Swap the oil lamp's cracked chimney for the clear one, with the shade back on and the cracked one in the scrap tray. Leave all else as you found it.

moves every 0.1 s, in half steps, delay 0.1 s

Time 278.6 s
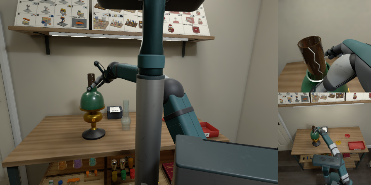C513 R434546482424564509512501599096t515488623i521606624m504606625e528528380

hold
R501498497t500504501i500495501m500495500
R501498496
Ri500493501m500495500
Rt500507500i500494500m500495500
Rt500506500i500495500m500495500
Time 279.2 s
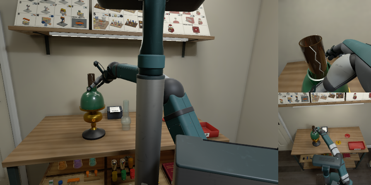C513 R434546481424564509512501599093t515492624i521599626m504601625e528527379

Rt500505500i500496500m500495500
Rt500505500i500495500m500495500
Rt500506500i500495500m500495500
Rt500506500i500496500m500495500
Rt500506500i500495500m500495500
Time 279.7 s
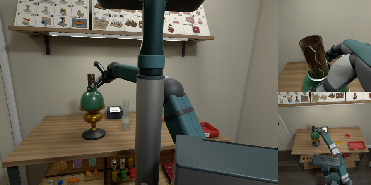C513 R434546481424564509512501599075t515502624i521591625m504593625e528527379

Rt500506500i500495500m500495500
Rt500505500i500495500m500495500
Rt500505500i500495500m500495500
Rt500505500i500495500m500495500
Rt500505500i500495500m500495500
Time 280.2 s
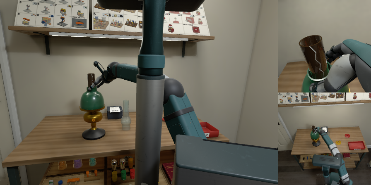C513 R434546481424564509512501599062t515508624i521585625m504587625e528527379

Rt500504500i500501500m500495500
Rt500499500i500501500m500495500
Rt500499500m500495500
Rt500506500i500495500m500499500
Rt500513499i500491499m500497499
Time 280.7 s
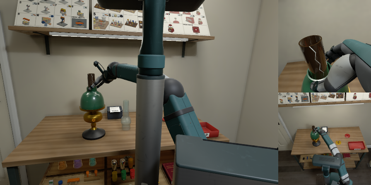C513 R434546481424564509512501599056t515511624i521584625m504580626e528527379

Rt501519498i500488499m500496499
Rm500494499
Rt501518498i500489499m500493499
Ri500488499
R500498500
R500496500
R500494500
R502490499
R502486499
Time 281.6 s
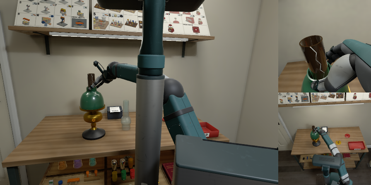C513 R434546481424564509512501599052t515513624i521581625m504580625e527527379

R502482499
R502480499t503518498
R502480499
R502482499
R502486499
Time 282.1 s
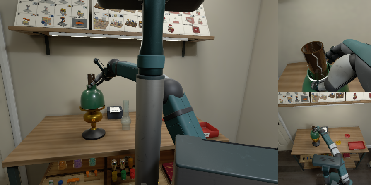C513 R434542481424564509512501599052t514513625i521581625m504580625e527528380

R500490500
hold
hold
hold
R501496497
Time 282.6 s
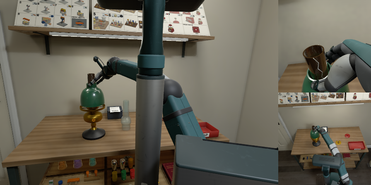C513 R434540481424564509512501599052t515513625i521581625m504580625e527528380

R501488497e501488497
R501476497e501476497
R502466499t503519497i499489499e502464499
R502456499e500458500
R500448500e500456500
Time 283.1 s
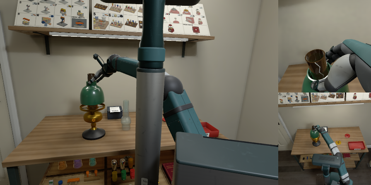C513 R434536481424564509512501599052t515513625i521581625m504580625e527524380

R500442500e499456503
R500444500e498456501
R502450499e500454500
R501454497e501454497
R501454497e501454497
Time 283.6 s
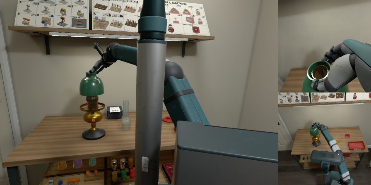C513 R434522481424564509512501599052t515513624i520581626m504580625e527512381

R500452500e500456500
R502452499e500456500
R502452499e500456500
R501452497e500456500
R499456498e501456497
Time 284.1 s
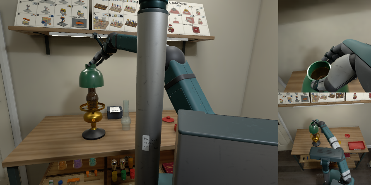C513 R434511481424564509512501599052t515513624i520581626m504580625e527501381

R500456500e500456500
R502456499e502454499
R502454499e501454497
R501452497e500454500
R500452500e500456500
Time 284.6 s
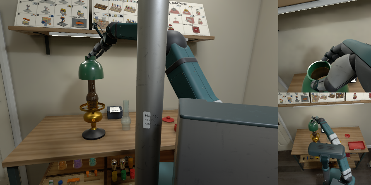C513 R434499481424564509512501599052t515513624i520581626m504580625e527489381

R500456500e502454499
R502462499e503452497
R501472497e503460495
R501482497
hold
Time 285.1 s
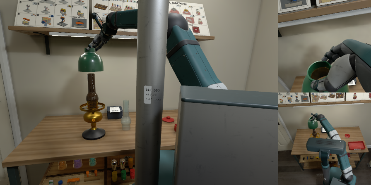C513 R434489481424564509512501599052t515513624i520581626m504580625e527477380

hold
hold
hold
hold
R497498499
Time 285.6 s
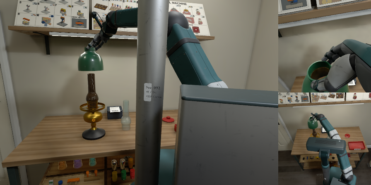C513 R434489481424564509512501599052t515513624i520581626m504580625e527477380

R494498495500498500500
R489498491
R484496488500496500500
R477496486501496502500
R471498482501494502500
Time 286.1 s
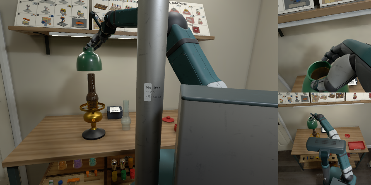C513 R432489480424565508511501599052t515513624i520581626m504580625e526478380

R466498479500494500500
R461498475500492500500
R454498475500492500500
R452498473500492500500t501518498
R447496471501490502500
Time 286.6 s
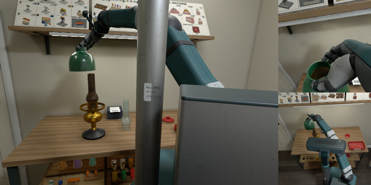C513 R422489475424565503505501600052t515513624i520581626m504580625e522480381

R446498469501490502500
R444502467501490502500
R444508467500490500500
R443514466500490500500
R446520467500490500500
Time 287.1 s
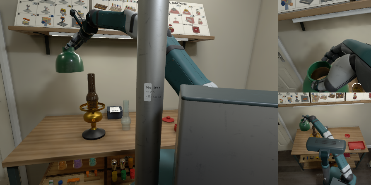C513 R408490467424564497497500600052t514513625i520581626m504580625e514485382

R446530467501492502500
R448540468501492502500
R452550469500492500500
R457554471500492500500
R463564476
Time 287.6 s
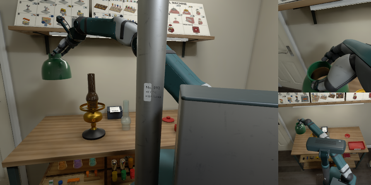C513 R393501458424565491488500599052t514513625i520581626m504580625e507490381

R466570479501494502500
R471576482
R476578484500496500500
R484582490
R492586496
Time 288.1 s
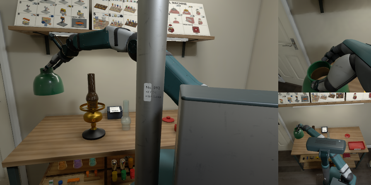C513 R386518453424564488484500599052t514513625i520581626m504580625e504492380

R497588499
R501586497
R503588497500500500500
R501592497t503518497m500494499
R502590499
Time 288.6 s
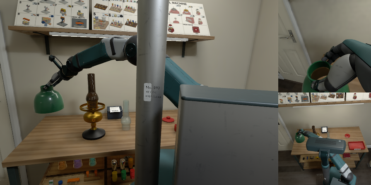C513 R385544453424564487484500599052t514513625i520581626m504580625e502495382

R502586499
R502582499
R501580502
R501576502
R503572501
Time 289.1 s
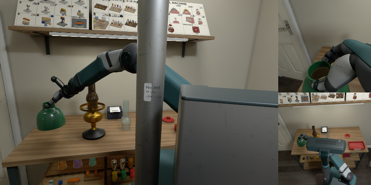C513 R384565453425564487484500599052t515514624i520581626m504580625e498501384

R502564499
R502560499
R502552499
R502546499
R500534500
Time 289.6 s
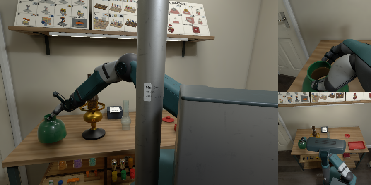C513 R384583453425564487484500599052t515514624i520581626m504580625e494510387

R500528500
R500516500
R502510499
R502502499
hold
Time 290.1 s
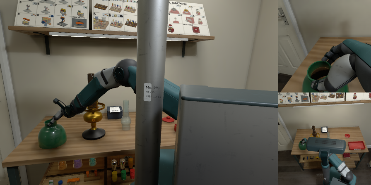C513 R384589453425564487484500599052t515514624i520581626m504580625e493513388

hold
hold
hold
hold
hold
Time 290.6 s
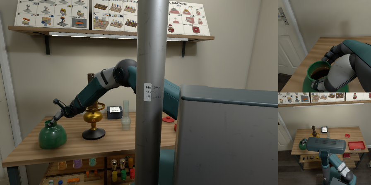C513 R384589453425564487484500599052t515514624i520581626m504580625e493513388

hold
R501500497
R501502497
R502502499
R501502502
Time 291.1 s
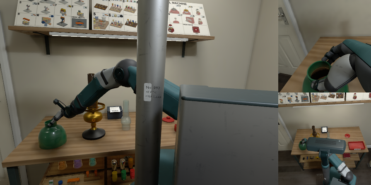C513 R384590453425564487484500599052t515514624i520581626m504580625e493513388

R501502502
R502504499
R502502499
R502502499t501518497
R500502500
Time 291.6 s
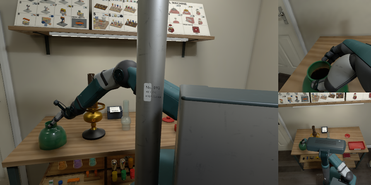C513 R384591453425564487484500599052t515514624i520581626m504580625e493514388

R500504500
R502504499
R502504499
R502504499
R502498499
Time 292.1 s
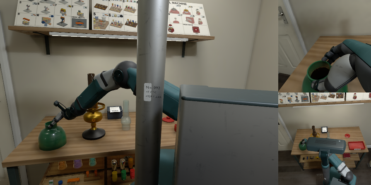C513 R384592453424564488484500599052t515514624i520581626m504580625e492514388

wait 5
Rt500510499i500493499m500497499
Rt500501500i500499500m500499500
Rt500498500i500502500m500502500
Rt500496500i500504500m500504500
Rt500491500i500509500m500509500
Rt500482500i500515500m500517500
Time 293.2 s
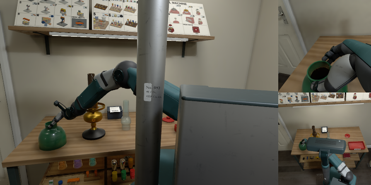C513 R384592453424564488484500599058t515511624i521584626m504583626e492514388

Rt500485500m500514500
Rt500491500
hold
hold
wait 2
R500494500
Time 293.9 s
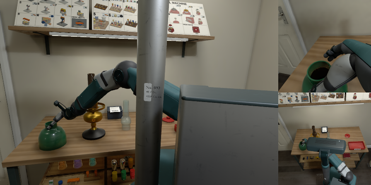C513 R384592453424564487484500599089t515495625i521598626m504599626e492514388

R500488500
R500476500
R500466500
R500454500
R503444501
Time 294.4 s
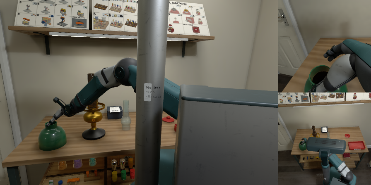C513 R384585453424564487484500599089t515495625i521598626m504599626e494510387

R505434503
R507428502
R512420505500502500500
R519416509
R529412512500504500500
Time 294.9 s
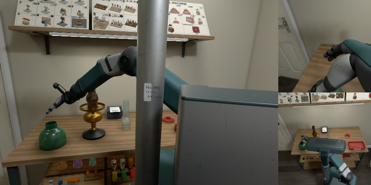C513 R386568454424564488485500599089t515495625i521598626m504599626e498503385

R534408514500504500500
R535406518500504500500
R538404522500506500500
R545404524500506500500
R553404521500506500500
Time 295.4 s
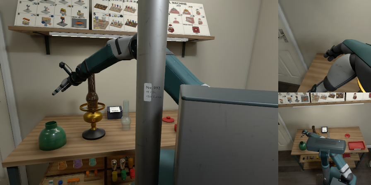C513 R395544459424564492489500599089t515495625i521598626m504599626e507491382

R557410522500508500500
R560416525500508500500
R560426525499508498500
R563432526499508498500
R563438526500510500500
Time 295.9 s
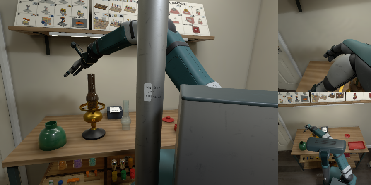C513 R410522465424564497497500600089t515495625i521598626m504599626e517481379

R563448526500510500500
R561460527500510500500
R559472528500510500500
R558484526500510500500
R558494524500508500500
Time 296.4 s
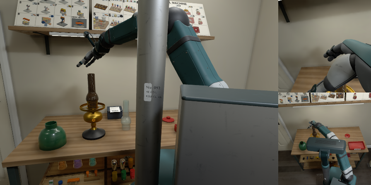C513 R426511472423564504505500600089t515495625i521598626m504599626e526476376

R553498523500508500500
R547502523500508500500
R542506520500506500500
R537512518499506498500
R531520513499504498500
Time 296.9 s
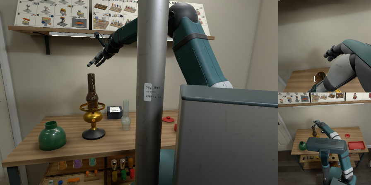C513 R439512478424564510513500599089t515495625i521598626m504599626e532473375

R525524513500504500500
R514530510
R506534506
R497538505
R491538505
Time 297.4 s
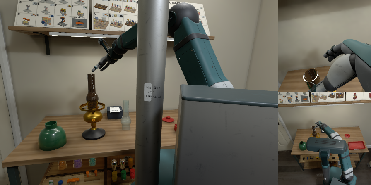C513 R442519480424564512515500599089t515495625i521598626m504599626e532473376

R488542502
R485544500500498500500
R485544500
R484542501500498500500
R484540501500498500500
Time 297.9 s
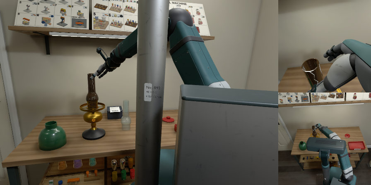C513 R438531481424564510513500599089t515495625i521598626m504599626e529476379

R485538500500498500500
R485534500
R488532502
R490526501500498500500
R492520500
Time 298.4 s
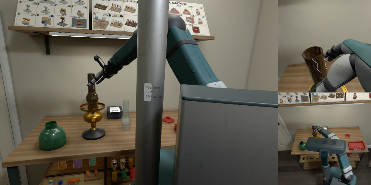C513 R435540481424564509512500599089t515495625i521598626m504599626e525479382

R494514502
R497510503
hold
R500500500
hold
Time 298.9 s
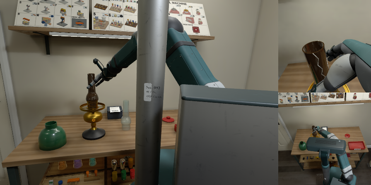C513 R434542481424564509512500599089t515495625i521598626m504599626e524480383

hold
Rt500503500i501496500m500496500
R497500499
Rt500503500i500496500m500496500
Rt500503500i500496500m500495500
Ri500496500m500495500
Rt500503500i500496500m500495500
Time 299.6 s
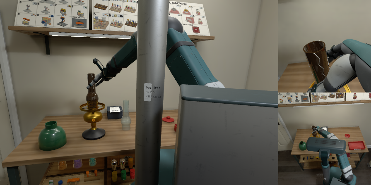C513 R433542481424564509511500599079t515499625i521593626m504593626e524480384

Ri500496500m500495500
Rt500502500i500496500m500495500
Rt500502500i500496500m500495500
Ri500496500m500495500
Rt500502500i500496500m500495500
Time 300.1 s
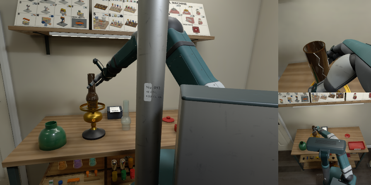C513 R433542481424564509511500599067t515503625i521586626m504585626e524480384

Ri500496500m500495500
Rt500502500i500496500m500495500
Ri500495500m500495500
Ri500495500m500494500
Rt500502500i500495500m500494500
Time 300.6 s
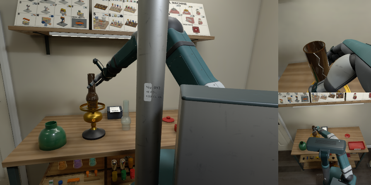C513 R433542481424564509511500599058t515505625i521579626m504577626e524480384

Ri500495500m500494500
Ri500494500m500494500
Rt500502500i500494500m500494500
Rt500503500i500494500m500500499
Ri500494500
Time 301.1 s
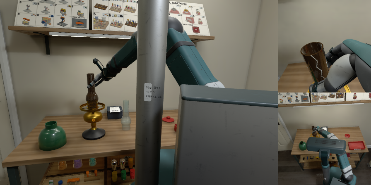C513 R433542481424564509511500599048t515507625i521571626m504569626e524480384

Rt500503500i500494500m500502500
Rt500504499i500499499
Rt500504499
Rt500507500i500501500
Rt500507500i500501500
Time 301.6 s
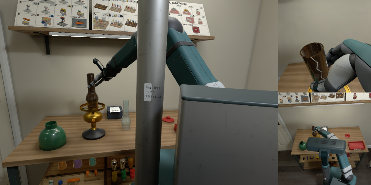C513 R433542481424564509511500599042t515512624i521568625m504572626e524480384

Rt500507500i500501500
Rt500503499i500497499m500498499
Rt500506499i500493499m500497499
Rt501510499i500490498m500495499
Rt501512499
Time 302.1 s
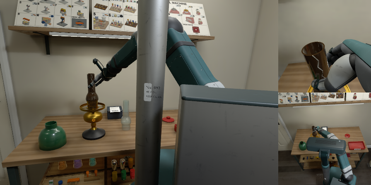C513 R433542481424564509511500599039t515516624i521569625m504570625e524480384

Rt501513498i499491498m500496499
hold
Rt501513498
R502496499i500490498
R502492499
R501488502
R501486502498502501500
